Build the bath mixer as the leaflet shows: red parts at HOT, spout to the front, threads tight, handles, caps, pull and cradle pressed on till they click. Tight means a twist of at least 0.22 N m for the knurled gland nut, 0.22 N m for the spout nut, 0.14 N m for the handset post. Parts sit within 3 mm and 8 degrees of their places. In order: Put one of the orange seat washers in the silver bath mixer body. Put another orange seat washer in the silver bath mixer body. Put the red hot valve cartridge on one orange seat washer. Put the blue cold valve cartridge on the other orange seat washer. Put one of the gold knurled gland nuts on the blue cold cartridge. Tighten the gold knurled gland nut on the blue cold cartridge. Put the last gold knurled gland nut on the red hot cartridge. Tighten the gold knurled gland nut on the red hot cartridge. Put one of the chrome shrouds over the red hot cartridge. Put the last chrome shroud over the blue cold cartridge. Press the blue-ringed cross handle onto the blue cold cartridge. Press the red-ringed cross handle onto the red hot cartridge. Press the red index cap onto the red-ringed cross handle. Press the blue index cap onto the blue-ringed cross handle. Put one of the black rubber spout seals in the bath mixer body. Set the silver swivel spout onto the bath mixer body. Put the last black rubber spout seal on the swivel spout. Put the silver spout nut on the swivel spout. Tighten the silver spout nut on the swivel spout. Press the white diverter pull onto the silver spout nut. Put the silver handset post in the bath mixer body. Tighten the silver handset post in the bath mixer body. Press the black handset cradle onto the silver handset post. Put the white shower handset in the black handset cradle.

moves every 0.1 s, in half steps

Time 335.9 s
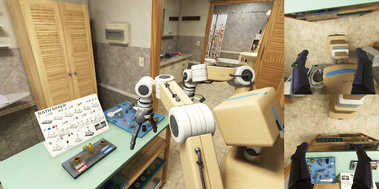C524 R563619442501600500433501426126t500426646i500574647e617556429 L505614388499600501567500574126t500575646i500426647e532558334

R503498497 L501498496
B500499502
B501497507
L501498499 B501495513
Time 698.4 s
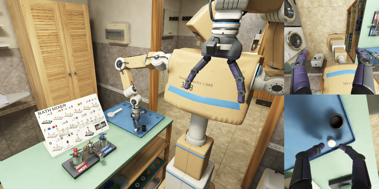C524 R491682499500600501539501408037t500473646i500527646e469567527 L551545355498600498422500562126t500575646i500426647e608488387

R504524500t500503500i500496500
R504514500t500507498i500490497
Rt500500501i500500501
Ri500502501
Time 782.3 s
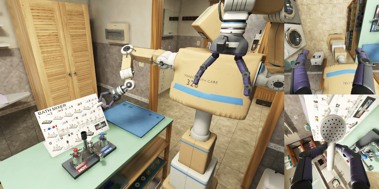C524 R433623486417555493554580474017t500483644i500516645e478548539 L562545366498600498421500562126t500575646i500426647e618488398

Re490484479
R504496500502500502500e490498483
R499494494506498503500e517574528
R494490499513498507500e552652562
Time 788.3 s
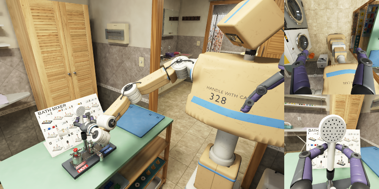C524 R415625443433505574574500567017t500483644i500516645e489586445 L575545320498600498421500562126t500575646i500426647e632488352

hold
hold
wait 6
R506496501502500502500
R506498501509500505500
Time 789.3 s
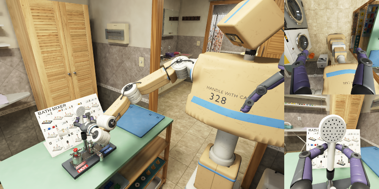C524 R416625443433504574574500567017t500483644i500516645e489586445 L575545320498600498421500562126t500575646i500426647e632488352

R504500500509500507500
R504502500
R504506502
R506506501
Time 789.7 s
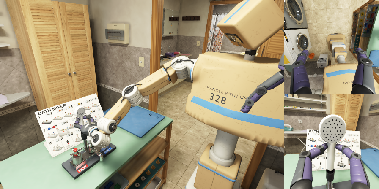C524 R415627443433499574574500567017t500483644i500516645e490588441 L575545320498600498421500562126t500575646i500426647e632488352

R506506501
R506506501
R504506500
R504506500
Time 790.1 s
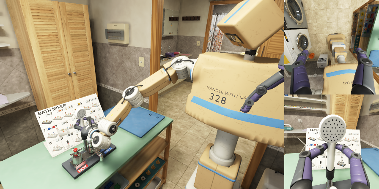C524 R416629442433499574574500567017t500483644i500516645e492589439 L575545320498600498421500562126t500575646i500426647e632488352

R506506501
R506506501
R504506502
R504506502
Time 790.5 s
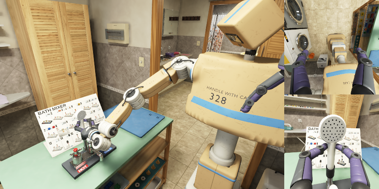C524 R416631442433499574574500567017t500483644i500516645e493590437 L575545320498600498421500562126t500575646i500426647e632488352

R506506501
R506506501
R504506502
R504506502
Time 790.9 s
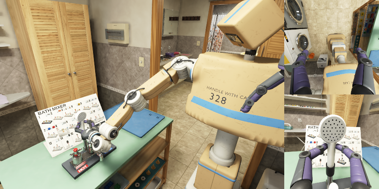C524 R416634442433499574574500567017t500483644i500516645e495592434 L575545320498600498421500562126t500575646i500426647e632488352

R506504501
R506506501
R504502502
hold
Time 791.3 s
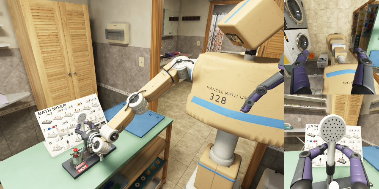C524 R415636443433499575575500567017t500483644i500516645e498593430 L576545320498600498421500562126t500575646i500426647e632488352

R506494501
hold
hold
hold
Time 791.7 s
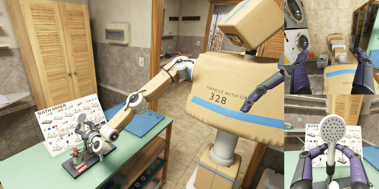C524 R415636443433499574574500567017t500483644i500516645e497593431 L575545320498600498421500562126t500575646i500426647e632488352

hold
hold
R506494501
Re508498479
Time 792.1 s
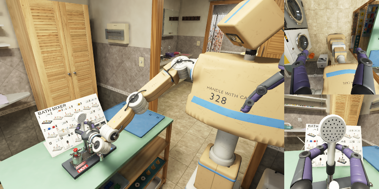C524 R415636442433499574574500567017t500483644i500516645e497593431 L575545320498600498421500562126t500575646i500426647e632488352

R506494501e512498468
Re518500464
Rt500517492i500475488e518502466
Rt500506498i500491497
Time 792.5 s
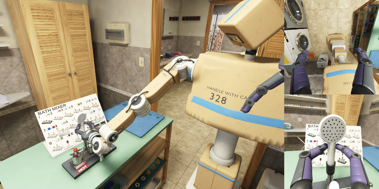C524 R415636442433499574574500567017t500483644i500516645e500593424 L575545320498600498421500562126t500575646i500426647e632487352

Rt500499500i500501500
R506492503t500497500i500503500e495498507
Rt500495500i500504500e495498507
Rt500487501i500513500
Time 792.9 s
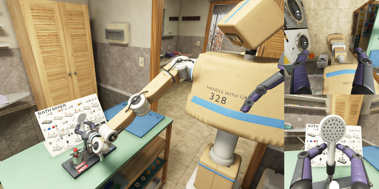C524 R415636442433499574574500567026t500478645i500521646e500592424 L575545320498600498421500562126t500575646i500426647e632487352

Rt500489501
Rt500493501i500508501
hold
hold
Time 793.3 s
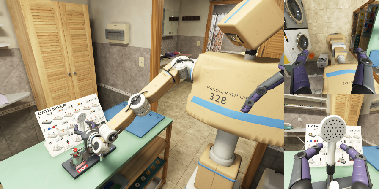C524 R415636442433499574574500567046t500469646i500531647e500592424 L575545320498600498421500562126t500575646i500426647e632487352

hold
hold
R508492499e495500507
R519492490e493496507
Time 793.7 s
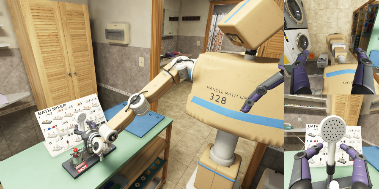C524 R416636442433499574574500567046t500469646i500531647e499592425 L575545320498600498421500562126t500575646i500426647e632488352

R530492478e496496500
R543492471
R557492469500502500500
R574490475
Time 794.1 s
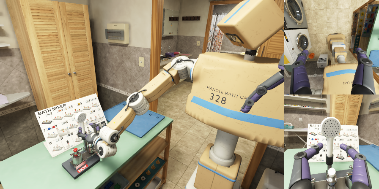C524 R425635435433499574574500567046t500469646i500531647e498591426 L575545320498600498421500562126t500575646i500426647e632488352

R581484485e504514514
R566482494e520502463
R550486500e530490430
R534488500e520488449
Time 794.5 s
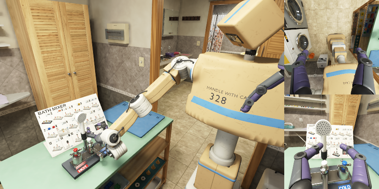C524 R436634433432500574574500568045t500469646i500531647e501592422 L575545320498600498421500562126t500575646i500426647e632488352

hold
hold
hold
hold
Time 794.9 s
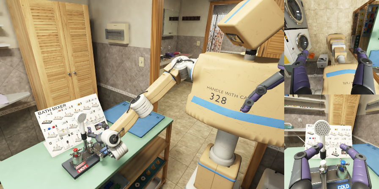C524 R437633434433499575575500567045t500469646i500531647e502591420 L575545320498600498421500562126t500575646i500426647e632488352

hold
hold
R508492501
hold
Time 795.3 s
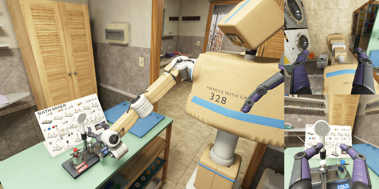C524 R437633433433499575575500567045t500469646i500531647e502591419 L575545320498600498421500562126t500575646i500426647e632488352

hold
hold
hold
hold
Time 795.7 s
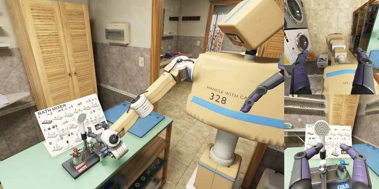C524 R437633433433499575575500567045t500469646i500531647e502591419 L575545320498600498421500562126t500575646i500426647e632488352

hold
hold
hold
hold
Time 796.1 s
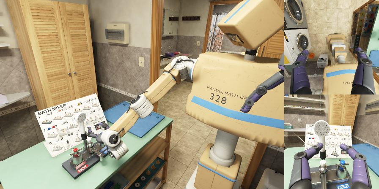C524 R437633433433499575575500567045t500469646i500531647e502591419 L575545320498600498421500562126t500575646i500426647e632488352

done
